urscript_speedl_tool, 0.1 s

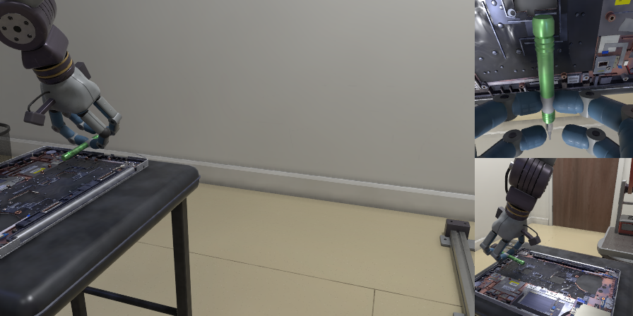R -262 232 755, 16 88 46, -92 -4 39, 6, tips 18 -15 131, 18 6 130, -18 15 135, -18 -15 134. Camera 751, 0 34 94, 100 0 0

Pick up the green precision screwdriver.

speedl(in_tool([0.000, 0.000, 0.000, 0.00, 0.00, 0.00]), a=5)
rq_move(255)
set_thumb([0.000, 0.000, 0.000])
set_index([0.000, 0.000, 0.000])
set_middle([0.000, 0.011, 0.015])
set_ring([0.000, -0.004, 0.010])
